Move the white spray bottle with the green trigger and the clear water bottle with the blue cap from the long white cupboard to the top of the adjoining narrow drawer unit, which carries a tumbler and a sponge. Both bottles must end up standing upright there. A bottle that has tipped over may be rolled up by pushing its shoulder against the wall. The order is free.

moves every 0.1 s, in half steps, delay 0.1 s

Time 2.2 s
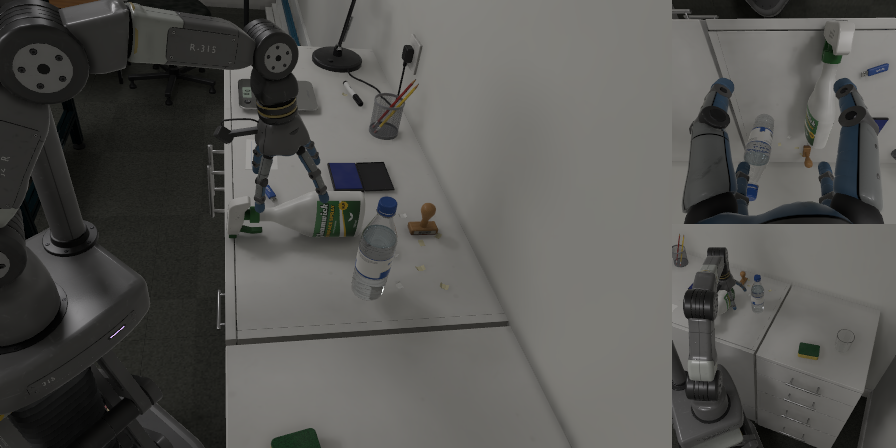C541 R495628422518598502558488581126t500427623i572500623m500572623r428500623e425565386

R529540583
R527534573502500495500
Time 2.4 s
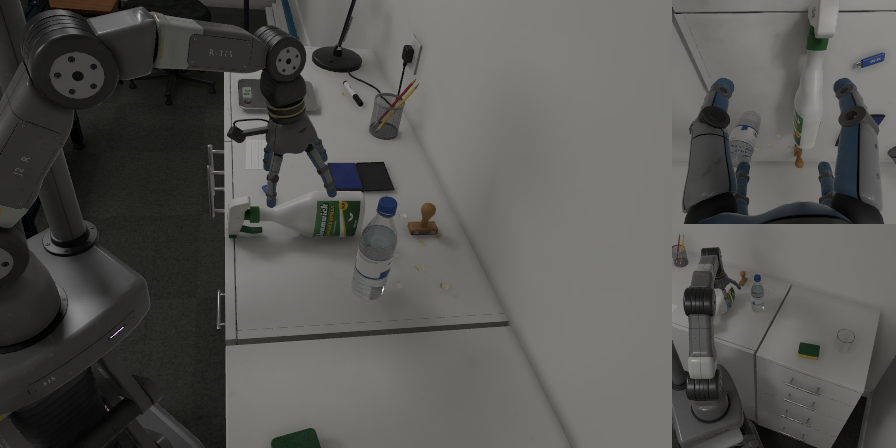C541 R499633432520598503557486581126t500427623i572500623m500572623r428500623e430569392

R524530562502500495500
R518524549502500495500
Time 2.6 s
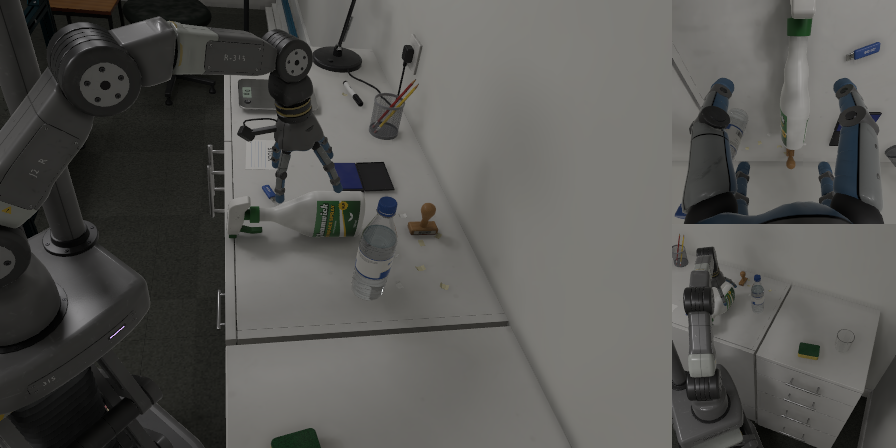C541 R502637440521598503557485581126t500427623i572500623m500572623r428500623e434574397

R510514531
hold
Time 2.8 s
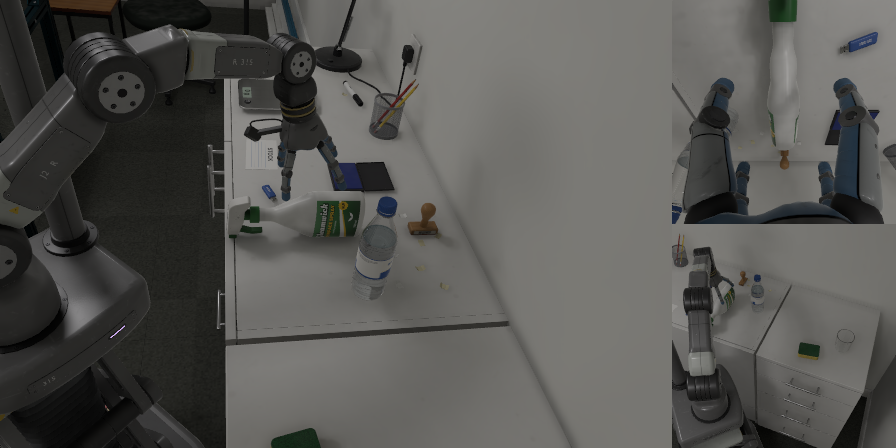C541 R504639445522597503557484580126t500427623i572500623m500572623r428500623e436578401

hold
hold
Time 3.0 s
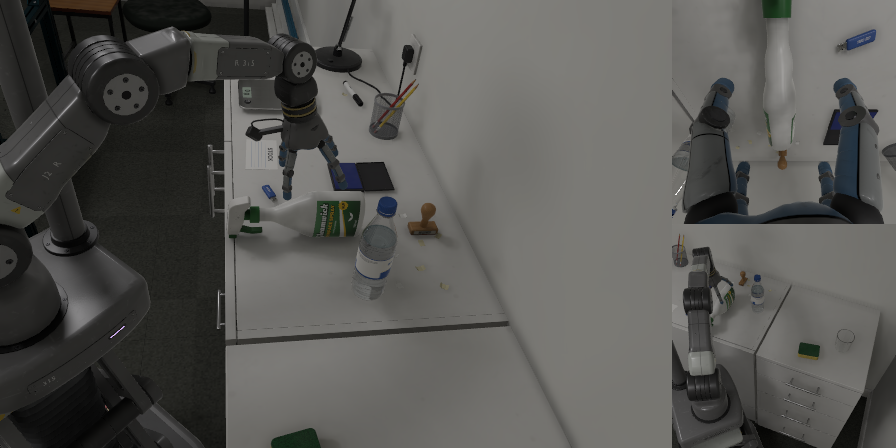C541 R504640446523597504557484580126t500427623i572500623m500572623r428500623e437580402

R499498498
R500502500
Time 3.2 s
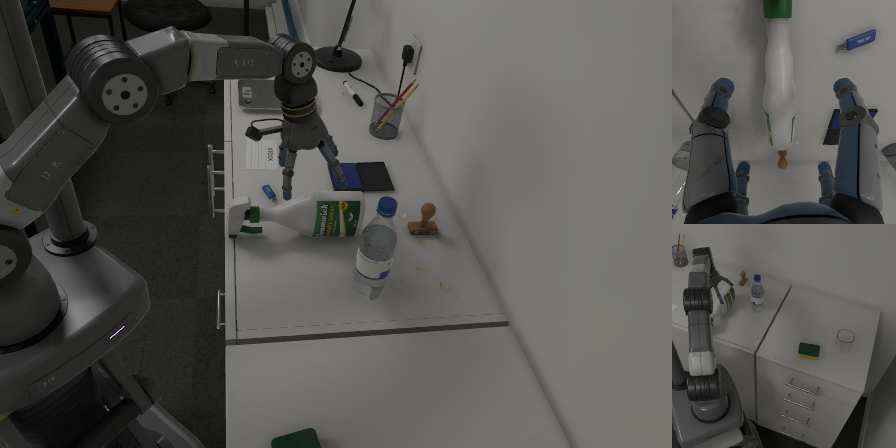C541 R504640445523597504557484580126t500427623i572500623m500572623r428500623e437579402

R502516499
R504532498
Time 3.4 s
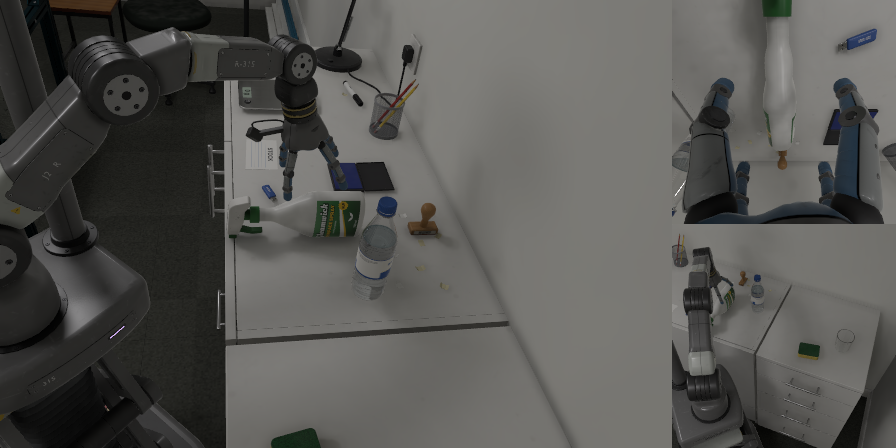C541 R504641446523597504557483580126t500427623i572500623m500572623r428500623e437580402

R507550497
R512562497
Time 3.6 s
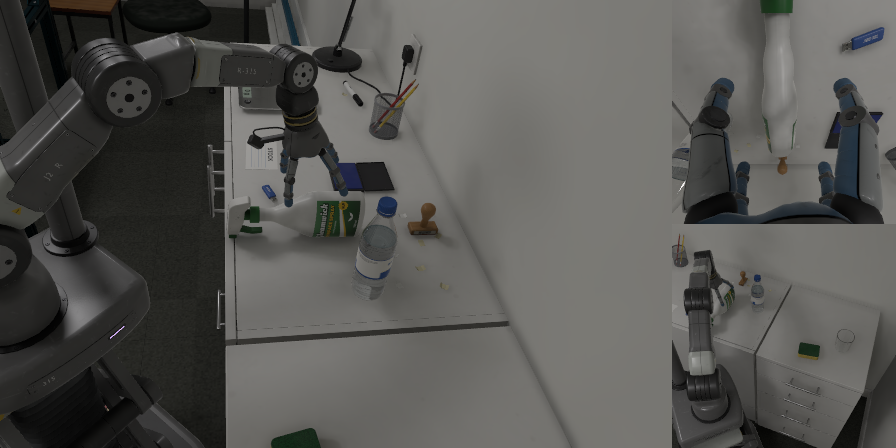C541 R505645445523597504557483580126t500427623i572500623m500572623r428500623e438581402

R512566497
R510564498
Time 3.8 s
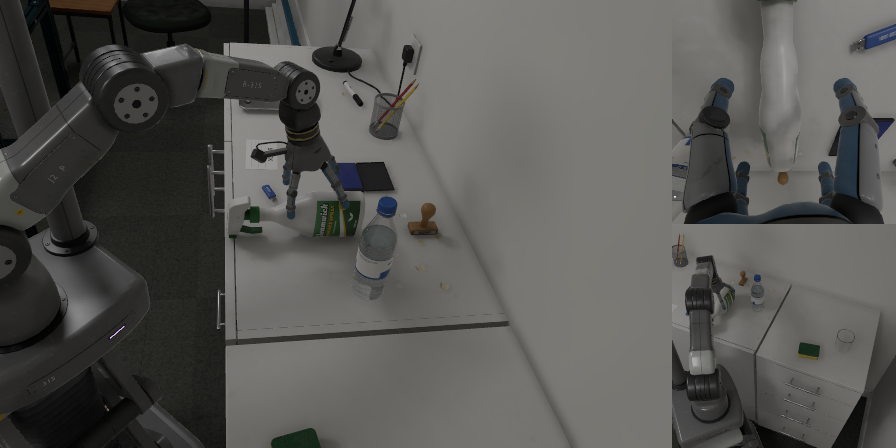C541 R507653445523597504557484580126t500427623i572500623m500572623r428500623e440583403

R508556498
R506544499
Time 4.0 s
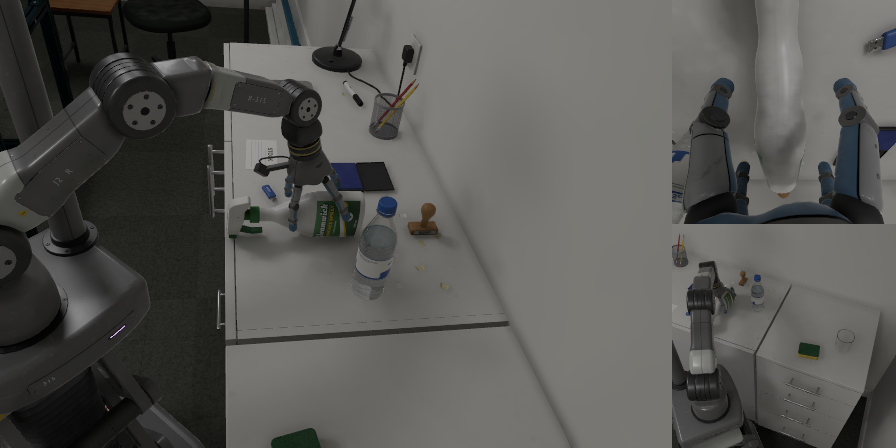C541 R508660445523597504557484580126t500427623i572500623m500572623r428500623e442586404

R504530498
R501520497500498500500
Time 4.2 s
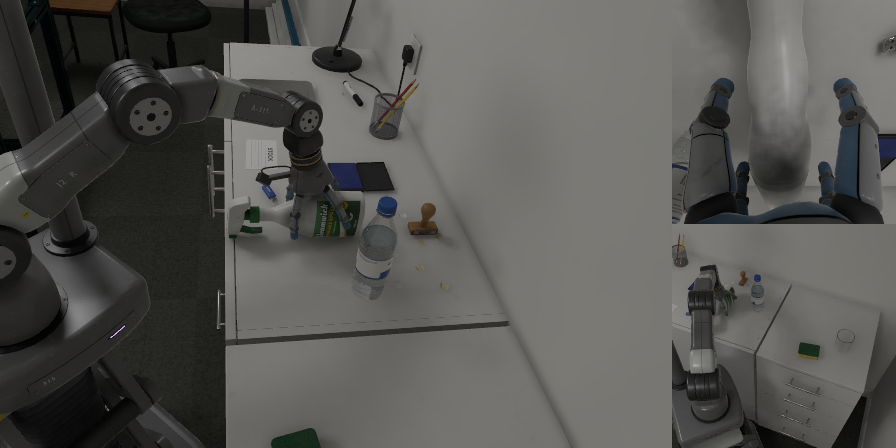C541 R509665445523597504557484580126t500427623i572500623m500572623r428500623e443588404

R499508498
hold
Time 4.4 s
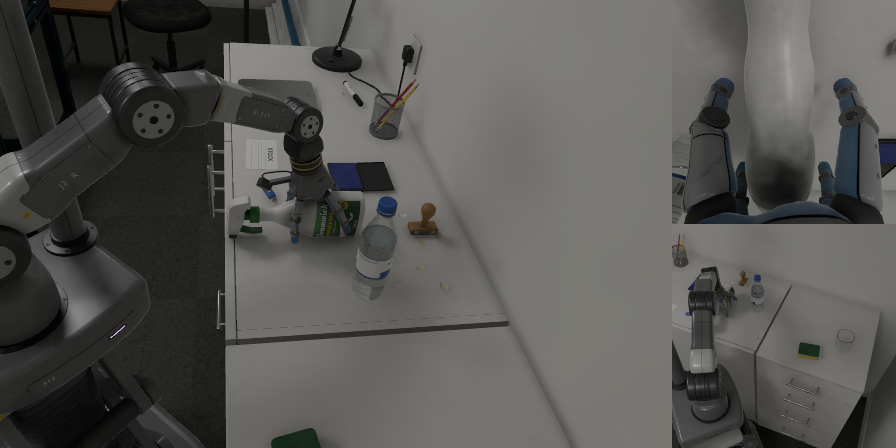C541 R509667445523597504557484581126t500427623i572500623m500572623r428500623e444589405

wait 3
R497496499
R497494499
hold
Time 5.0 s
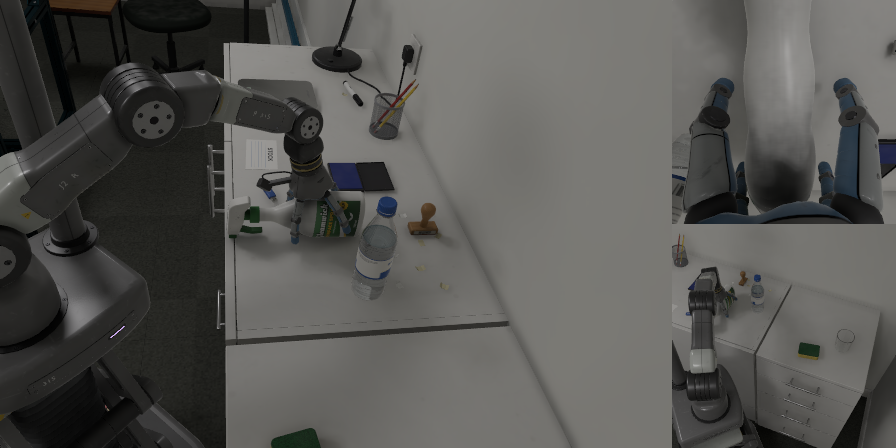C541 R509667445523597504557484581126t500427623i572500623m500572623r428500623e444589405

hold
Rt500501500i499500500m500499500r501500500
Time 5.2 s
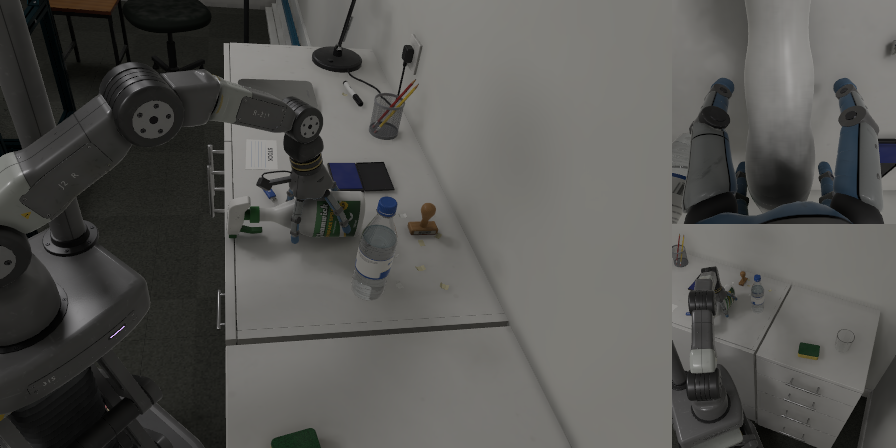C541 R509666445523597504557484581126t500427623i572500623m500572623r428500623e444589405

Rt500512500i488500500m500488500r512500500
hold
Rt500511499i489500499m500489499r511500499
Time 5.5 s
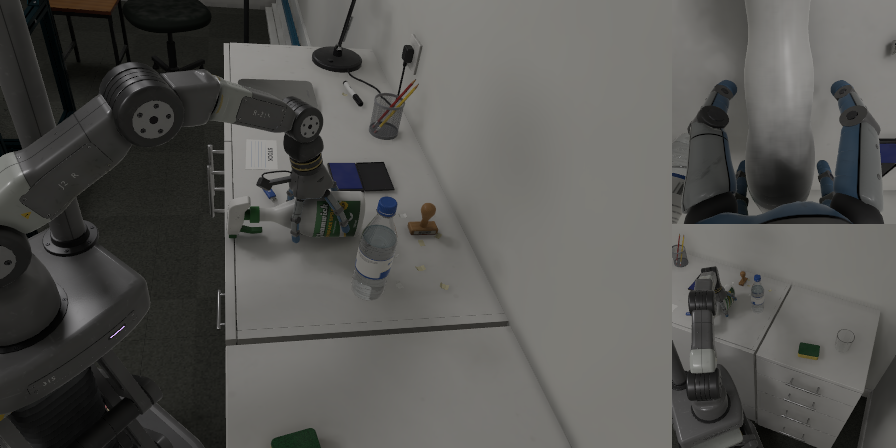C541 R509666445523597504557484581119t500434624i566500624m500566624r434500624e444589405

Rt500507499i490500499m500490499r510500499
Rt500506500i489500500m500489500r511500500
